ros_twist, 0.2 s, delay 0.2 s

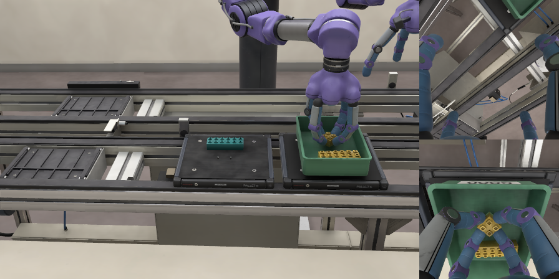R 746 -149 74, 0 0 -100, 93 36 0, 27, tips 0 -23 178, 24 0 178, 0 24 178, -23 0 178. L 732 87 210, 0 0 -100, -37 -93 0, 195, tips 0 110 179, 110 0 179, 0 -110 179, -110 0 179. Camera 1652 -776 652, -83 28 -48, 34 94 -3

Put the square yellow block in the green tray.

right_twist: {linear: {x: -0.002, y: -0.003, z: -0.016}, angular: {x: 0.00, y: 0.00, z: 0.00}}
right_gripper: {position: 0.012}
right_thumb: {thumb_x: 0.000, thumb_y: 0.000, thumb_z: 0.000}
right_index: {index_x: 0.000, index_y: 0.000, index_z: 0.000}
right_middle: {middle_x: 0.000, middle_y: 0.000, middle_z: 0.000}
right_ring: {ring_x: 0.000, ring_y: 0.000, ring_z: 0.000}
left_twist: {linear: {x: 0.000, y: 0.000, z: 0.000}, angular: {x: 0.00, y: 0.00, z: 0.00}}
left_gripper: {position: 0.195}
left_thumb: {thumb_x: 0.000, thumb_y: 0.000, thumb_z: 0.000}
left_index: {index_x: 0.000, index_y: 0.000, index_z: 0.000}
left_middle: {middle_x: 0.000, middle_y: 0.000, middle_z: 0.000}
left_ring: {ring_x: 0.000, ring_y: 0.000, ring_z: 0.000}
